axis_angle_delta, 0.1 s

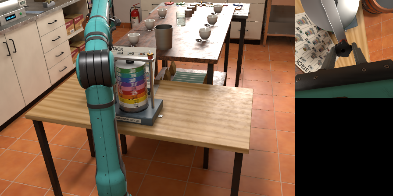R 475 436 371, 0 0 -100, -95 -31 0, 41. Base. Camera -422 -681 876, 62 61 -49, 67 -74 -6

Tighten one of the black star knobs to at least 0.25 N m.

position: 0.0 0.2 0.1; rotation: 0.00 0.00 -1.00 36.5; gripper: 3.2
base: 0.0 0.0 0.0
